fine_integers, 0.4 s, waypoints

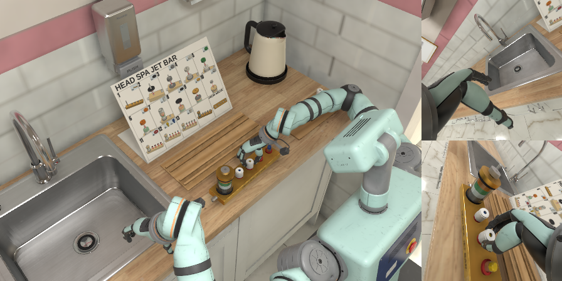R 481 -5 53, -1 0 -100, 69 72 -1, 19, tips 11 24 104, 20 55 105, 5 55 104. L 355 478 273, 0 1 -100, -91 -42 -1, 81, tips 13 10 103, 18 -89 104, 3 -90 105. Base. Camera -88 690 1118, 50 -46 -73, -68 -73 -1
48113,-526,5332,-11636,-29040,117,1861,1140,2371,10383,2046,5510,10515,454,5475,10437,35549,47785,27250,-26395,16884,-5,8060,1271,1031,10332,1783,-8903,10426,342,-8952,10525,0,0,0

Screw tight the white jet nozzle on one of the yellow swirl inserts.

48166,-328,5259,-23016,-21292,33,407,1425,3650,10022,1894,4825,10327,454,5069,10297,35595,47823,27214,-26397,16886,-5,8060,1268,1030,10332,1784,-8903,10426,342,-8952,10525,11,3,-1
